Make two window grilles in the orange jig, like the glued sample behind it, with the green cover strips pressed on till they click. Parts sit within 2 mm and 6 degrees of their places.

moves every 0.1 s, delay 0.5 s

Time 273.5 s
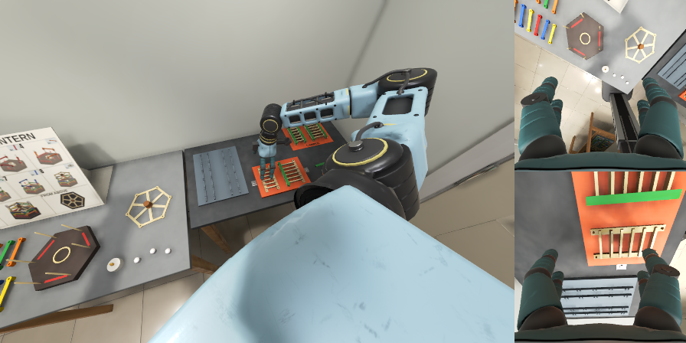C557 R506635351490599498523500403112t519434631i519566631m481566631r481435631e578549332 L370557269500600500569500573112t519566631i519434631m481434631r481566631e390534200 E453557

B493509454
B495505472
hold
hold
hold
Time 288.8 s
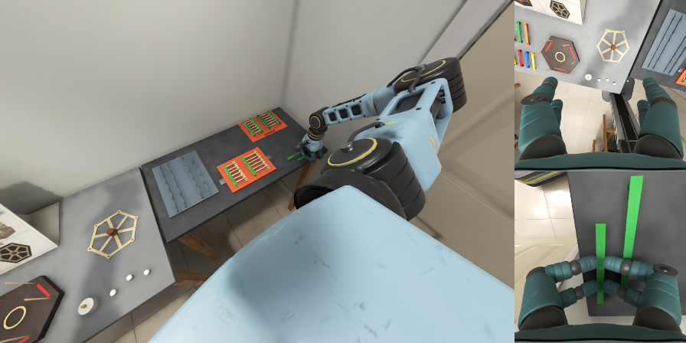C557 R560653375500600500447500585003t519491610i519510610m481510610r481490610e585543327 L370557269500600500569500573112t519566631i519434631m481434631r481566631e389534202 E453557

R500497498i500497498
R500495498
R500488498
R498481497500499500500
R491472495500492500500e509490491
R481467492500484500500
R463469487500473500500
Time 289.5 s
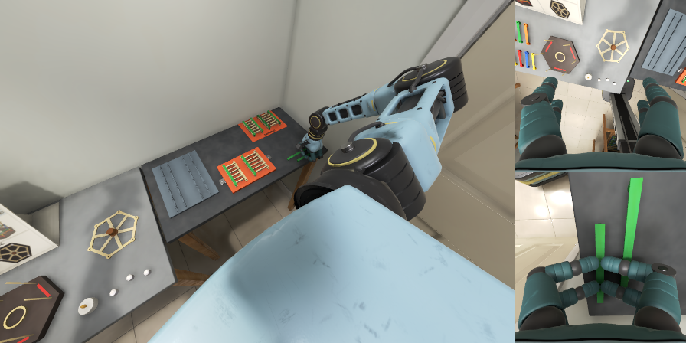C557 R560653374500600500447500585001t519492608i519509608m481508608r481491608e585543326 L370557269500600500569500573112t519566631i519434631m481434631r481566631e389534201 E453557

R447475482500465500500
R434484479500459500500
R426491477500457500500
R423495476500456500500
R422497475500456500500
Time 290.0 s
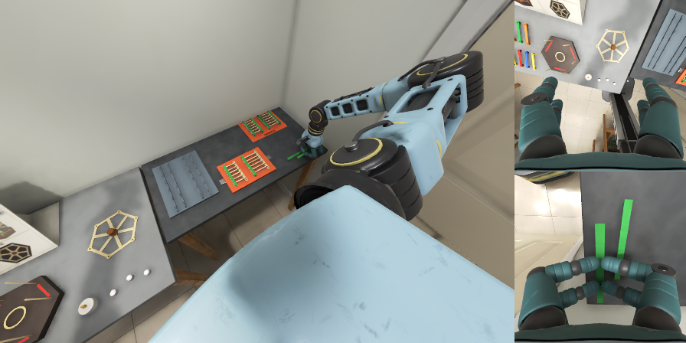C557 R556644373500600501440500580001t519492608i519508608m481508608r481491608e587540324 L370557269500600500569500573112t519566631i519434631m481434631r481566631e389534201 E453557

R423498475500455501500
R423499476500455501500
R423500476500455501500
R424501476500456501500
R428502476500459501500
